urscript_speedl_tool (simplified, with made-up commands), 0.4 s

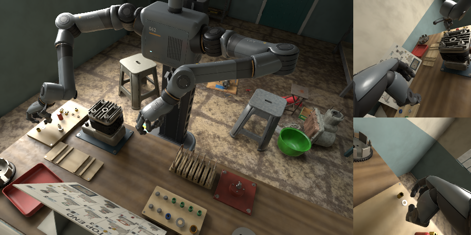R -574 803 678, 1 100 0, -99 1 10, 9, tips 17 28 108, 25 64 109, 6 44 75, -13 40 67. L -40 589 509, 0 100 0, 87 0 50, 47, tips 17 -15 124, 26 -78 125, 6 -78 125, -13 -40 66. Base. Camera 832, 7 72 69, 100 -9 0

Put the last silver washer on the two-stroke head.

right: speedl(in_tool([0.006, 0.001, 0.013, 0.00, 0.00, 0.00]), a=5)
right: rq_move(232)
right: set_thumb([0.000, 0.000, 0.000])
right: set_index([0.000, 0.000, 0.000])
right: set_middle([0.000, 0.000, 0.000])
right: set_ring([0.000, 0.000, 0.000])
left: speedl(in_tool([0.000, 0.000, 0.000, 0.00, 0.00, 0.00]), a=5)
left: rq_move(129)
left: set_thumb([0.000, 0.000, 0.000])
left: set_index([0.000, 0.000, 0.000])
left: set_middle([0.000, 0.000, 0.000])
left: set_ring([0.000, 0.000, 0.000])
set_base([0.000, 0.000, 0.000])
